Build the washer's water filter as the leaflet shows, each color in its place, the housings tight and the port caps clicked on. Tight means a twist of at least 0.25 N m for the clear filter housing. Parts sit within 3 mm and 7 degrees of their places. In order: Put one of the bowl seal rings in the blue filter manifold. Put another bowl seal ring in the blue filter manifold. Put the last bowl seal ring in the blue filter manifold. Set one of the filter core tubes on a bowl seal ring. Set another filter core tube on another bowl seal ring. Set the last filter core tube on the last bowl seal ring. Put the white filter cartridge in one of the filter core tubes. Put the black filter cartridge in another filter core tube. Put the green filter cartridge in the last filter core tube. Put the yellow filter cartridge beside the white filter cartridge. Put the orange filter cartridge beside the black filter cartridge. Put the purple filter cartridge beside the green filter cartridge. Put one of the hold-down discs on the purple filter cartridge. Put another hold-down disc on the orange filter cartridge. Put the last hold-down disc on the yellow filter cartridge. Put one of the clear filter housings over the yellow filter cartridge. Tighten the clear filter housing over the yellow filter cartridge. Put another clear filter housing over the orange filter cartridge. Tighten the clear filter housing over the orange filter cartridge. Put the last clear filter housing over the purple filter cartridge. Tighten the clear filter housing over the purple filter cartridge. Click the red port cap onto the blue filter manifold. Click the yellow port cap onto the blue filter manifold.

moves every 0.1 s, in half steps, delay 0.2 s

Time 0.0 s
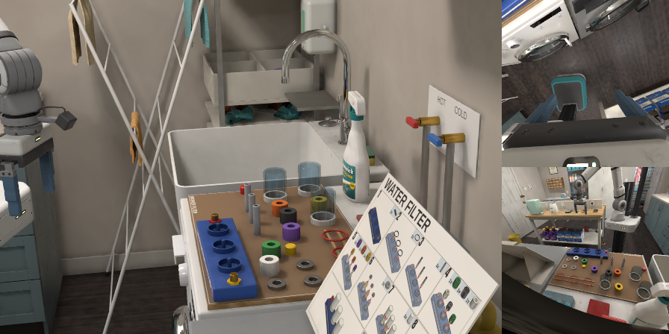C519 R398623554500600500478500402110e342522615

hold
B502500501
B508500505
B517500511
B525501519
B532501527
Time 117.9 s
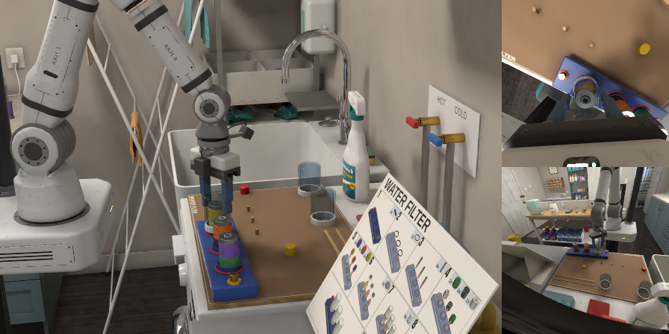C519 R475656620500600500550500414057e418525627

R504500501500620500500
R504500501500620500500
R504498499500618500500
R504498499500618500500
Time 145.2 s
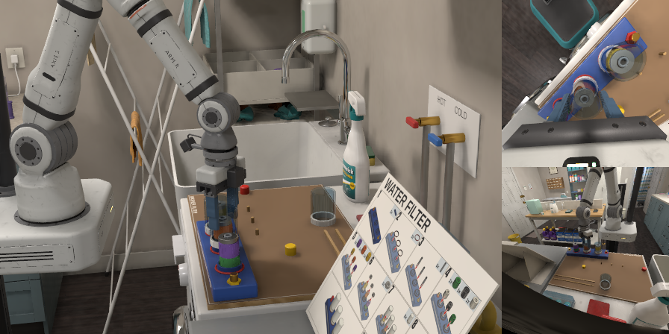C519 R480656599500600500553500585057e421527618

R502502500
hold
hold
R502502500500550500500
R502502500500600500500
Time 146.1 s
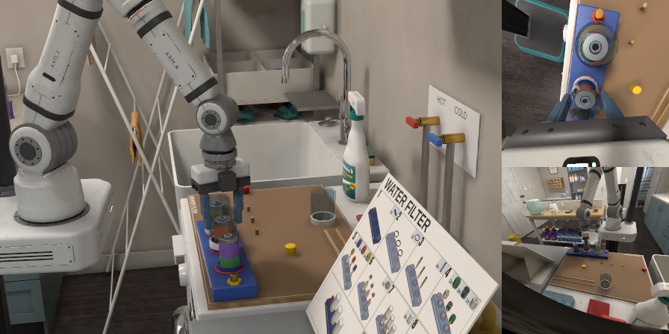C519 R480656599500600500598500521057e422527618

R502502500500620500500
R504502501500620500500
R504502501500620500500
R504502499500620500500
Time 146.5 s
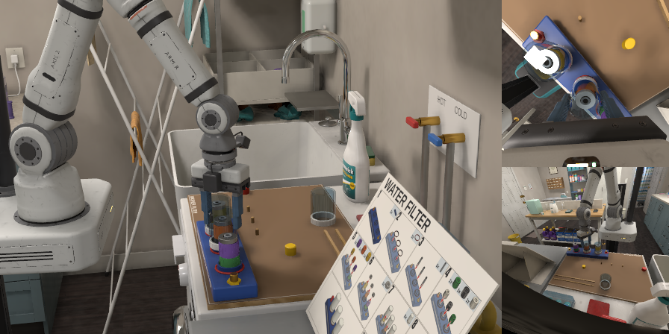C519 R479656599500600500577500437057e422527618

R504502499500620500500
R504502499500620500500
R504502499500620500500
R504502499500620500500
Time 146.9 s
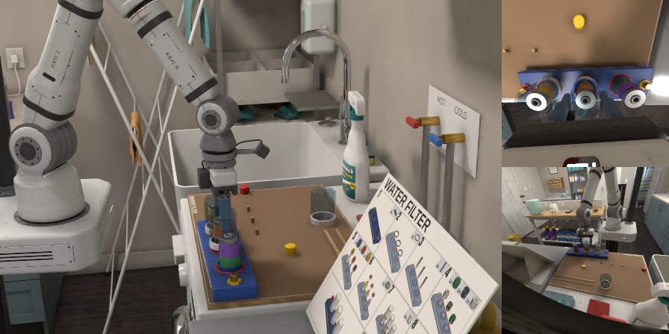C519 R479657599500600500499500400057e422527618

R504502499500620500500
R504502499500620500500
R504502499500620500500
R502502498500620500500
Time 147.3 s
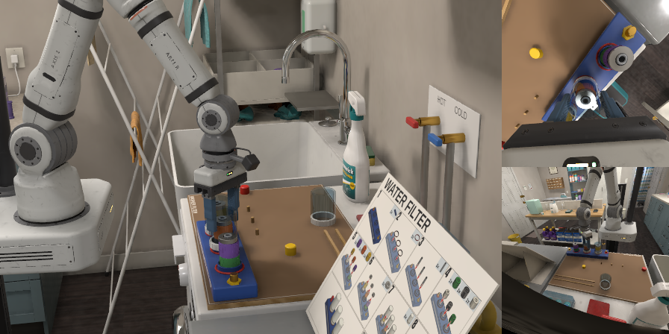C519 R479657600500600500422500438057e422527618

R502502498500620500500
R502502498500620500500
R502502498500620500500
R502502498500620500500
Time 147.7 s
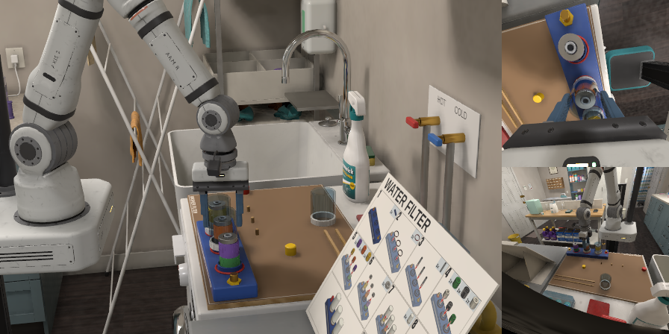C519 R480657600500600500402500521057e422527618

R502502498500620500500
R502502498500620500500
R500502498500620500500
R500502498500612500500
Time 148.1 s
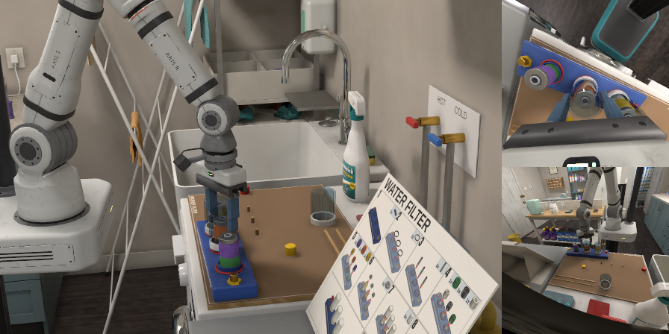C519 R480657599500600500455500589057e422527618

R500502498500570500500
R500502498500526500500
hold
hold
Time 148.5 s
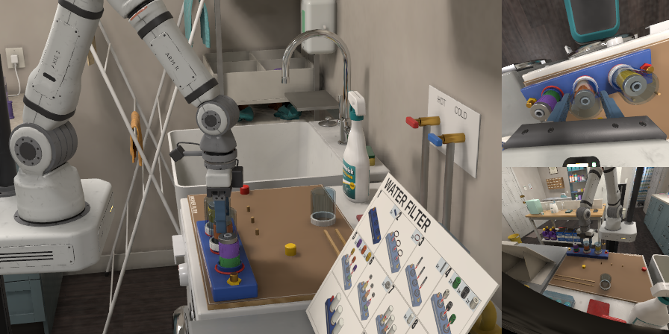C519 R480657599500600500507500600057e422527618

R500500500
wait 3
R500500500500500500515
R500500500500500500509
hold
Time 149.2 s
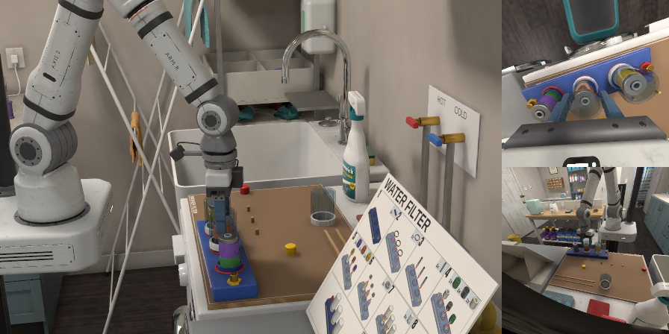C519 R480657599500600500507500600057e422527618

hold
R500500500500496500500
R500498498500460500500
R502498498500414500500
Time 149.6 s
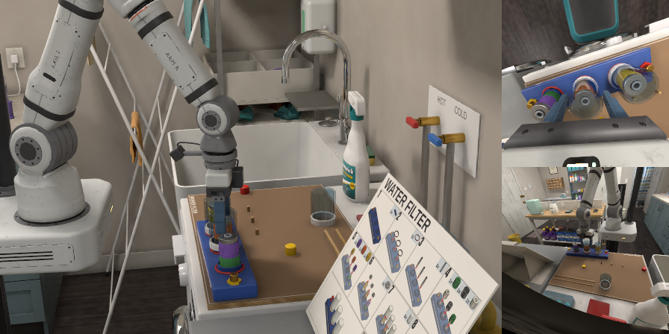C519 R480657599500600500506500600066e422527618

R502498500500390500500
R500500500500384500500
R500500500500382500500
R500500500500382500500
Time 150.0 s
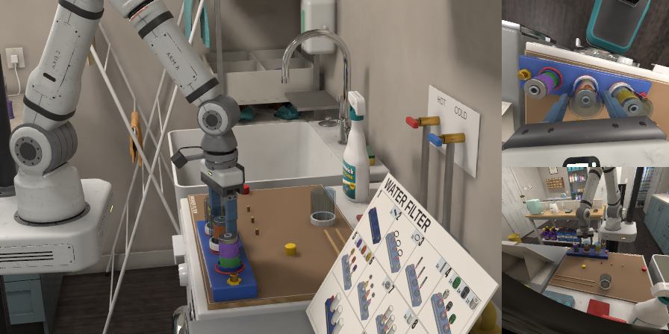C519 R480657599500600500437500578066e422527618

R500498500500382500500
R500498500500382500500
R498500500500382500500
R500500500500382500500
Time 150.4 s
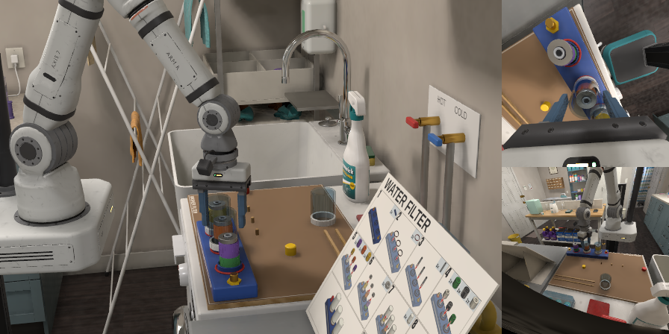C519 R480656599500600500400500500066e422527618

R500500500500382500500
R500500500500382500500
R498500500500382500500
R500500500500382500500
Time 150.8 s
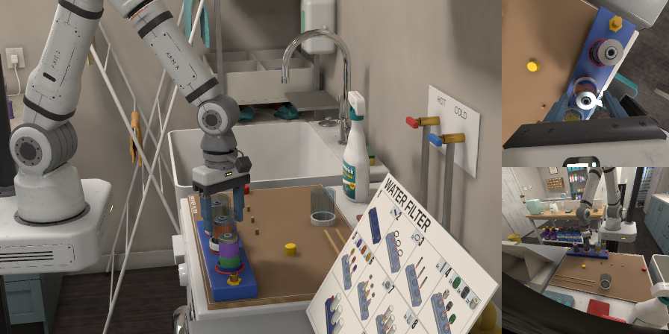C519 R479657599500600500437500422066e422527618

R500500500500382500500
R500500500500382500500
R500500500500382500500
R500500500500382500500
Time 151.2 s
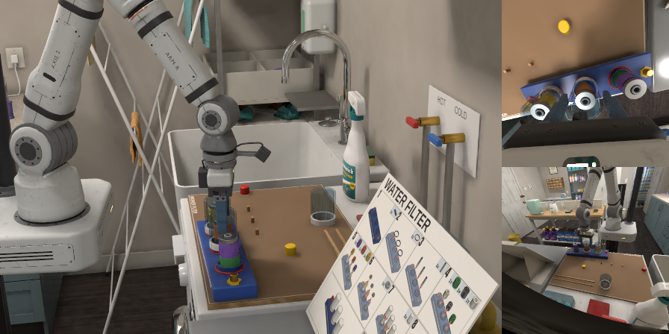C519 R479657599501600500520500402066e422527618

R500500500498382500500
R500500500498382500500
R500498500500382500500
R500498500500384500460
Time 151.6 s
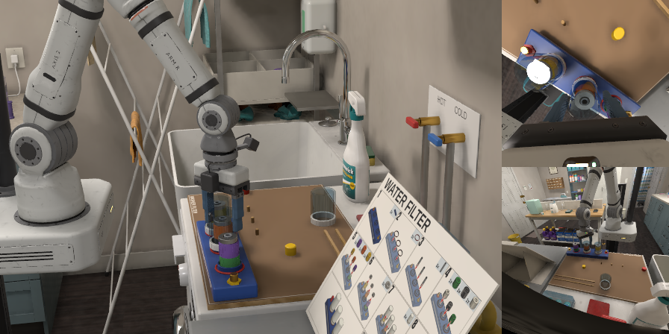C519 R480657599500600500589500454066e422527618

R500500500500422500460
R500500500500468500460
R500500500500494500460
R502500498500504500490
